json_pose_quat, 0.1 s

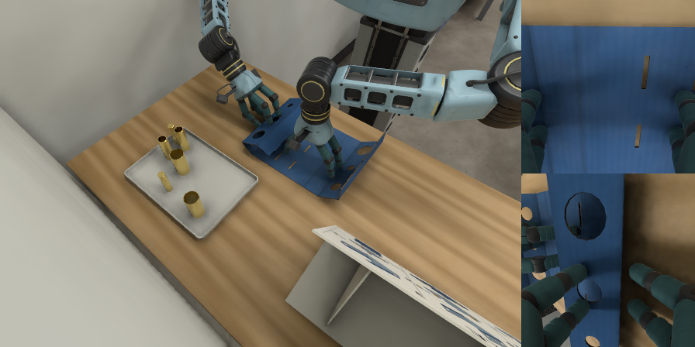R 410 -111 37, 0 71 -70, 0 -70 -71, 36, tips 18 -26 131, 19 26 131, -19 26 131, -19 -26 131. L 433 50 19, 1 8 -100, 1 -100 -8, 112, tips 19 66 132, 19 -66 131, -19 -66 131, -19 66 131. Base. Camera 840 243 594, -41 -38 -83, -63 77 -3
{"right": {"position": [0.410, -0.111, 0.037], "rotation": [0.385, -0.923, -0.003, 0.001], "gripper": 0.036, "thumb": [0.018, -0.026, 0.131], "index": [0.019, 0.026, 0.131], "middle": [-0.019, 0.026, 0.131], "ring": [-0.019, -0.026, 0.131]}, "left": {"position": [0.433, 0.050, 0.019], "rotation": [0.041, -0.999, -0.004, -0.004], "gripper": 0.112, "thumb": [0.019, 0.066, 0.132], "index": [0.019, -0.066, 0.131], "middle": [-0.019, -0.066, 0.131], "ring": [-0.019, 0.066, 0.131]}, "base": [0.000, 0.000, 0.000]}

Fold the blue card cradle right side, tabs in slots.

{"right": {"position": [0.410, -0.110, 0.035], "rotation": [0.379, -0.926, -0.003, 0.001], "ring": [-0.019, -0.027, 0.131]}, "left": {"position": [0.433, 0.052, 0.013], "rotation": [0.057, -0.998, -0.004, -0.001], "index": [0.019, -0.067, 0.130], "ring": [-0.019, 0.058, 0.134]}}
